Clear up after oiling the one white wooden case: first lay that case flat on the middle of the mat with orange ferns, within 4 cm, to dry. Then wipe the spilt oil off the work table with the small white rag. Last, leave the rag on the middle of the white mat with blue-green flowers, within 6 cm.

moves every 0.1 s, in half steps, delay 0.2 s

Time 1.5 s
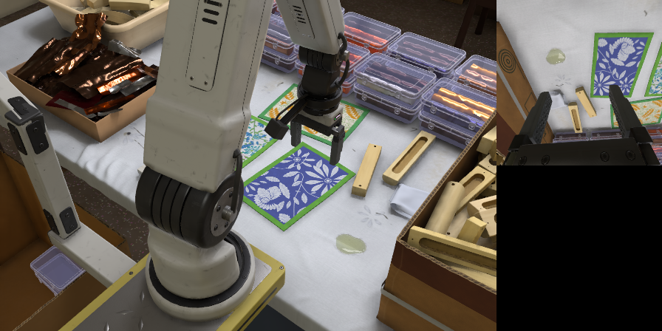C543 R526649421501600496421503561068

hold
R497502503500496500500
R489508504502492501500
R482514507504486500500
R474518510506480501500
R468520514508474501500
R462522516511472500500
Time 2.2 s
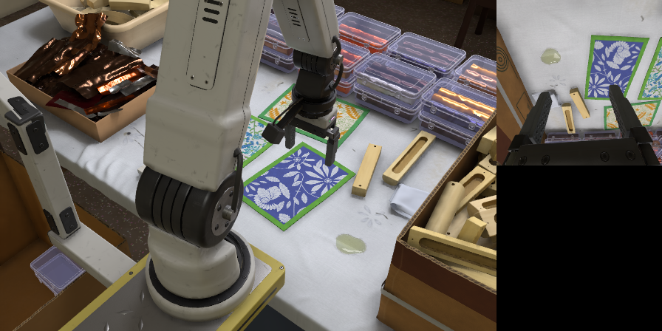C543 R522651423501600499415501553068

R460524517511470500500
R459526519508470501500
R459526519508470501500
R457526518511468500500
R459526519511468500500
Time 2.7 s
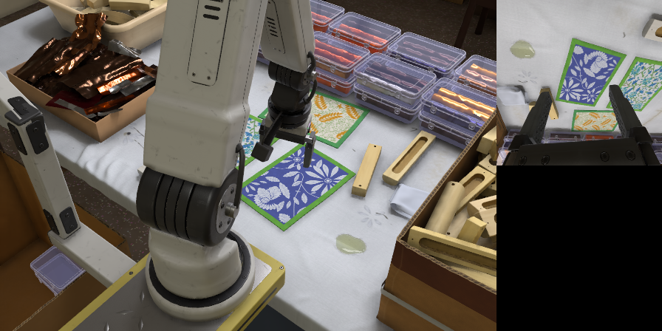C543 R513657427500600507405498531068

R461526518508470501500
R461526518508470501500
R462524516510472502500
R463522514508472501500
R465520515509474500500
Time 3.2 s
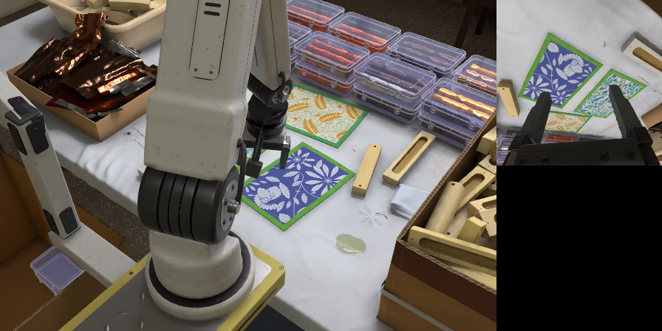C543 R502665432495599515400495500068

R467522516509474500500
R468522514508474501500
R466520513508474501500
R465522515508474501500
R461524518509472500500
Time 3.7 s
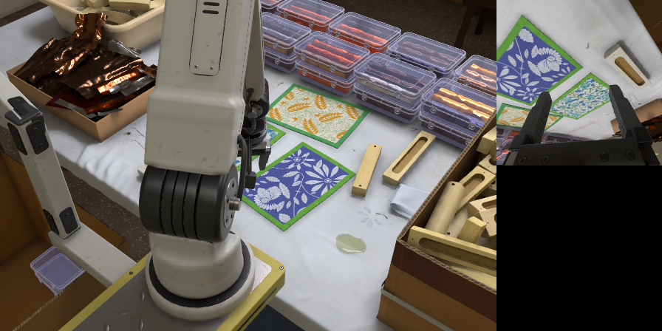C543 R493671436490597521403495476068

R459526519511470500500
R460526517510468502500
R458528516510468502500
R458526516509468500500
R457524514509468500500
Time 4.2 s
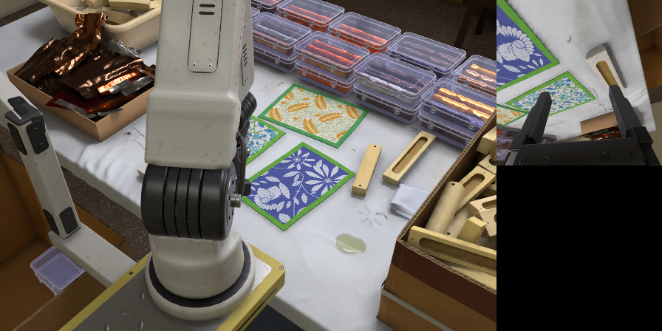C543 R482678441483595526413498451068

R457524514510470502500
R460522515510472502500
R466520513508474501500
R474518510506480501500
R482514507504486500500
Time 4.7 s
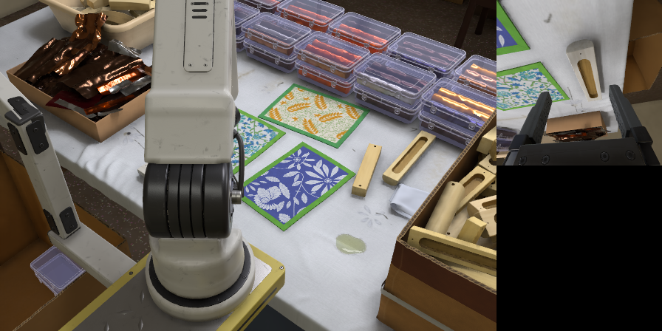C543 R472685445475593528429502429068

R489508506503492499500
R495504502500496500500
hold
hold
R497506501
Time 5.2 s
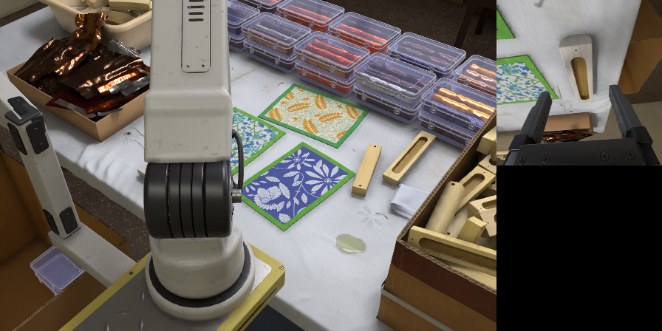C543 R469687446473592527435504424068

R496516505500500500497
R492526508499500497500
R490532509497500497496
R487538510
R487542510496500498500
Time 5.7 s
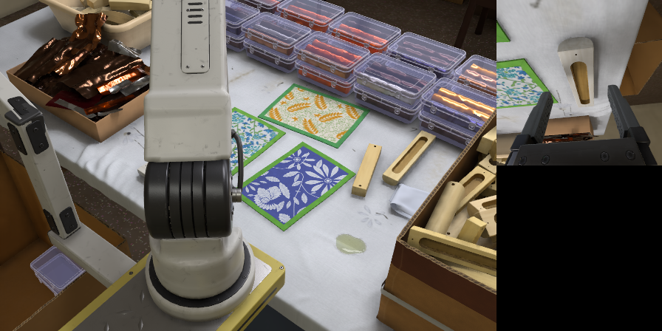C543 R467692448474593527435504424063

R488538508497502497500
R490530507497502497497
R493524506
R494518504
hold
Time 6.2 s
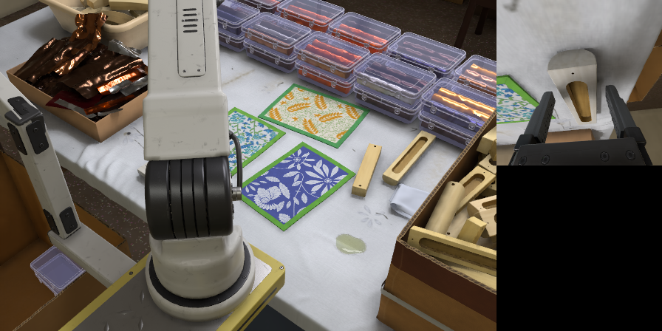C543 R464701450477594525434503425060

hold
hold
R500500500500500500460
R500500500500500500460
R500500500500500500460
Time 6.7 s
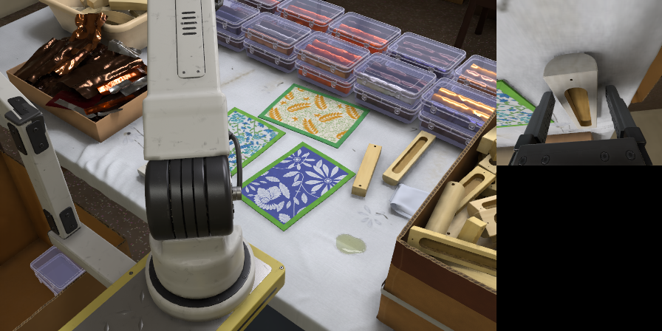C543 R464702450476594525434503425058

R500500500500500500490
R500500500500500500490
R500500500500500500490
hold
hold
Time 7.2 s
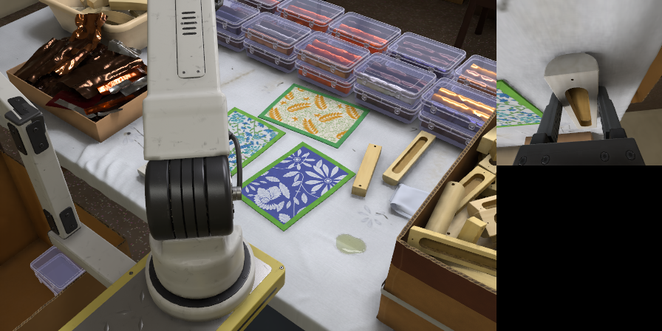C543 R464702450476594525434503425039

hold
hold
R500488500
R500476500
R501460503
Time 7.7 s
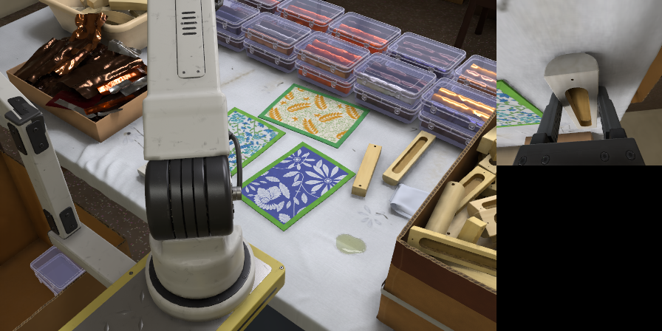C543 R464701450477594525434503425039

R507450505500502500500
R521452518500512500500
R536460531500522500500
R546470540500524500500
R553478543500520500500
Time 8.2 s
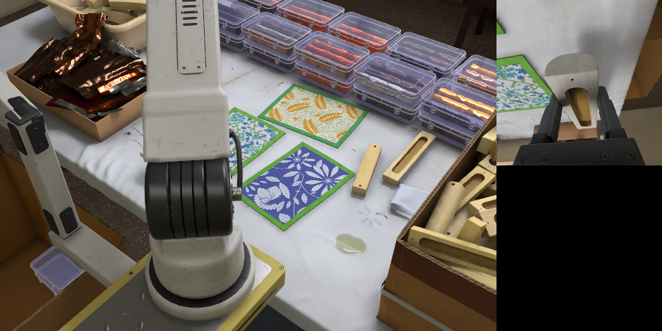C543 R468690453479594526428503430039

R555484544500516500500
R554486546500516500500
R554488546500516500500
R558492547500514500500
R558494547500514500500
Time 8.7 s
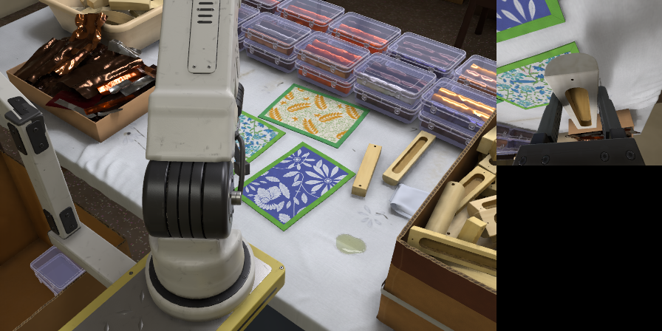C543 R482685465483594529418503443039

R557494545500516500500
R557494545500516500500
R556494546500516500500
R556498546500516500500
R554500546500516500500
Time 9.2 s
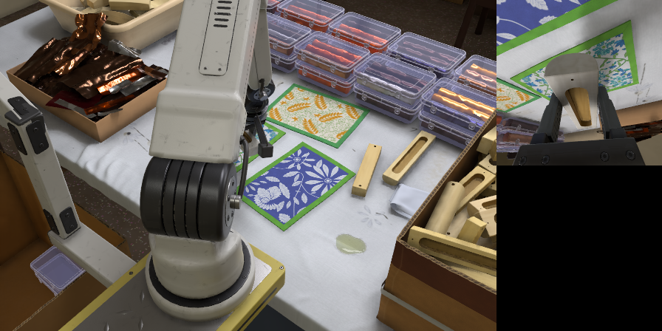C543 R497684477487594531411503455039

R554502546500516500500
R554504546502516501500
R556508542502516501500
R557510540501516498500
R556510542501516498500
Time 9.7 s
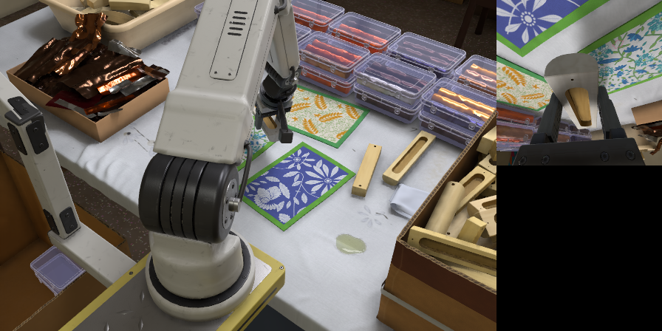C543 R510685488491594533406503467039

R554512546500514500500
R554516546500514500500
R552518545500516500500
R553518543502516501500
R553520543502514501500
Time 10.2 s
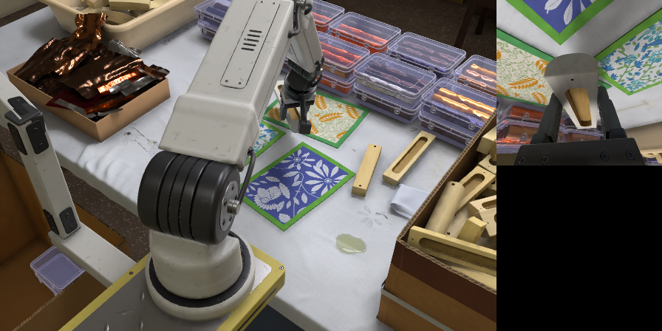C543 R526689501497594533402503482039

R546518540501512498500
R538516532501510498500
R529512524500508500500
R521510518500506500500
hold
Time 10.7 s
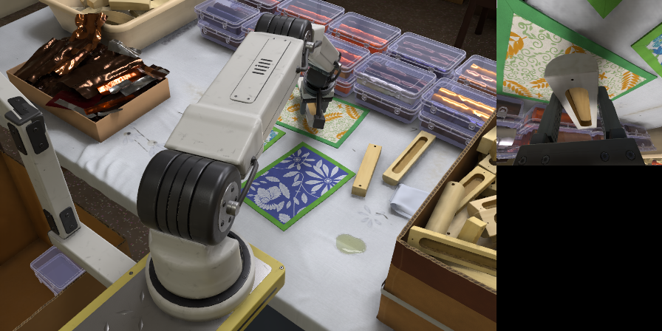C543 R538694510500594533400503492039

R503502503
hold
hold
R500504500
R500510500
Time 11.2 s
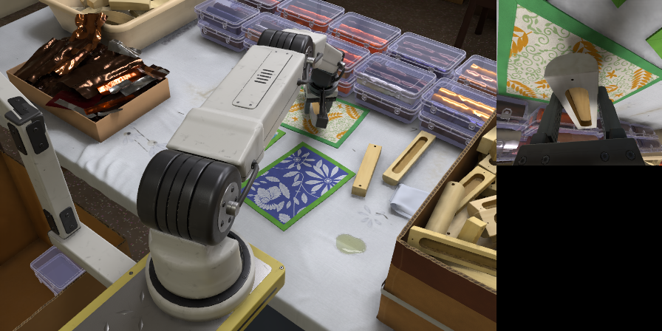C543 R539694511501594533400503493039

R501518498
R501522498
R500522500
R500520500
R500514500
